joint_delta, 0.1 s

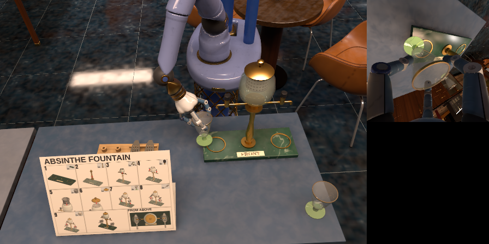R joints 15 33 -7 121 49 49 -148, 431 -8 144, 4 54 -84, 6 84 54, 71, tips 0 -42 146, 37 21 146, -40 23 146. Torso joints 589. Base. Camera 1267 114 1065, -66 -15 -74, -17 98 -5

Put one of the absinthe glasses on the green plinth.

R480496507509514484511485t500504499i487498497m515496498 B500500500
